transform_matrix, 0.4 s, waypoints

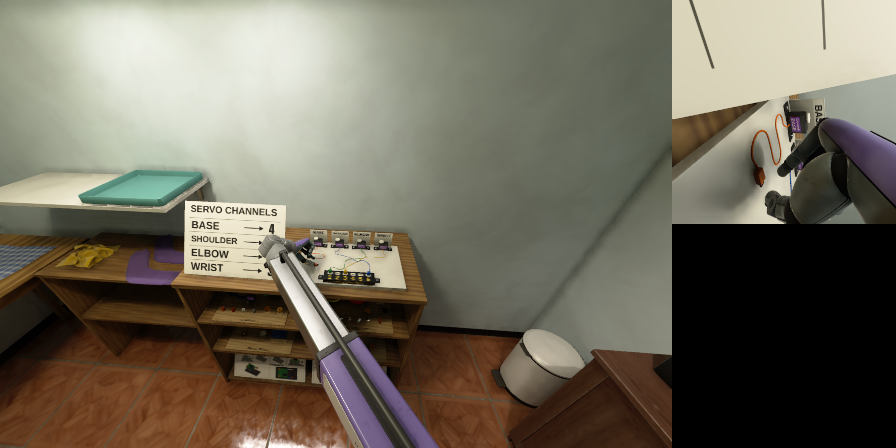R 711 487 56, 19 -63 -75, 96 29 0, 5, tips 15 31 122, 15 65 123, 6 36 87, -8 31 78, -18 32 70. Base. Camera 42 197 705, 81 23 -55, 27 -96 0
matrix: -0.219 0.957 0.192 0.711 0.719 0.291 -0.631 0.487 -0.659 0.000 -0.752 0.056; gripper: 0.005; thumb: 0.015 0.031 0.122; index: 0.015 0.065 0.123; middle: 0.006 0.036 0.087; ring: -0.008 0.031 0.078; little: -0.018 0.032 0.070
base: 0.000 0.000 0.000

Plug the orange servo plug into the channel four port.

matrix: -0.221 0.957 0.189 0.720 0.724 0.291 -0.626 0.488 -0.654 -0.001 -0.757 0.034; middle: 0.006 0.036 0.086; ring: -0.008 0.031 0.077
